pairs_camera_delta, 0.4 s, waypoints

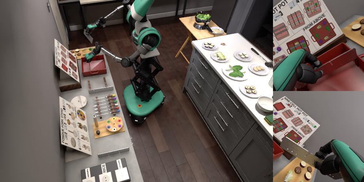R -526 -614 2180, -46 77 44, -73 -4 -69, 0, tips 15 41 123, 23 52 124, 5 53 125, -10 43 56, -22 42 51. L -497 -310 2085, -15 60 79, 96 -8 25, 0, tips 15 -40 124, 23 -52 125, 6 -52 125, -10 -43 56, -22 -41 51. Base. Camera 1435, 0 -67 -74

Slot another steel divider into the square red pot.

R: position x=+1 y=+1 z=-1 rotation rx=+0.4 ry=-0.8 rz=-0.4 grip=+1 thumb thumb_x=+2 thumb_y=+18 thumb_z=-8 index index_x=-2 index_y=-8 index_z=-3 middle middle_x=+0 middle_y=-7 middle_z=-3 ring ring_x=+0 ring_y=+0 ring_z=+0 little little_x=+0 little_y=+0 little_z=+0 | L: position x=-1 y=+4 z=+2 rotation rx=-0.1 ry=-0.1 rz=-0.1 grip=+1 thumb thumb_x=+2 thumb_y=-19 thumb_z=-8 index index_x=-2 index_y=+9 index_z=-4 middle middle_x=+0 middle_y=+9 middle_z=-5 ring ring_x=+0 ring_y=+0 ring_z=+0 little little_x=+0 little_y=+0 little_z=+0 | base forward=+0 left=+0 turn_left=+0.0
